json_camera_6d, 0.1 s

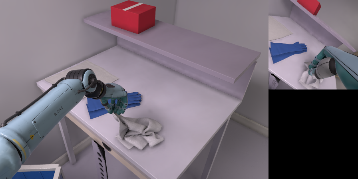R -90 78 906, 4 75 65, 62 -53 57, 0, tips 18 47 149, 25 63 150, 4 60 150, -15 57 145, -33 60 130. Camera 788, 0 -79 -61
{"arm": {"position": [-0.090, 0.078, 0.906], "rotation": [-0.781, -0.385, 0.492, 0.623, -0.531, 0.574], "gripper": 0.000, "thumb": [0.018, 0.047, 0.149], "index": [0.025, 0.063, 0.150], "middle": [0.004, 0.060, 0.150], "ring": [-0.015, 0.057, 0.145], "little": [-0.033, 0.060, 0.130]}}

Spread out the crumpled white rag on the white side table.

{"arm": {"position": [-0.079, 0.034, 0.844], "rotation": [-0.775, -0.390, 0.497, 0.630, -0.527, 0.570], "gripper": 0.000, "thumb": [0.019, 0.065, 0.143], "index": [0.024, 0.053, 0.147], "middle": [0.005, 0.053, 0.147], "ring": [-0.015, 0.057, 0.145], "little": [-0.033, 0.060, 0.130]}}
